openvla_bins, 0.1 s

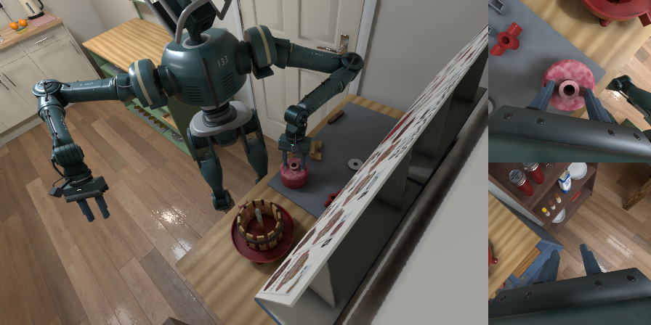R -464 170 801, 21 92 34, -98 21 4, 40. L 191 6 966, 9 77 63, -93 -17 34, 57. Base. Camera 1701, -16 -63 -76

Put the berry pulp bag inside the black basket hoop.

128 128 128 128 128 128 93 128 128 128 128 128 128 133 128 128 128
